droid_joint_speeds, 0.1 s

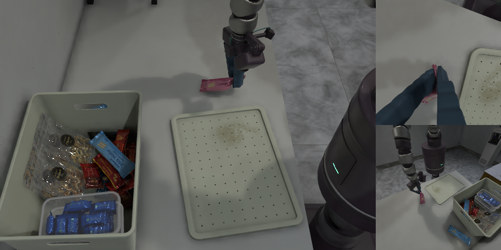R joints 28 20 24 22 -45 11 -57, 351 -364 44, -3 5 -100, -44 90 6, 3. Torso joints 230. Camera 510 517 956, 0 -61 -79, -100 0 0

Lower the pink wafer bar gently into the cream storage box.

[-0.02, 0.04, 0.01, -0.01, 0.04, -0.03, -0.05, 0.98, 0.000]
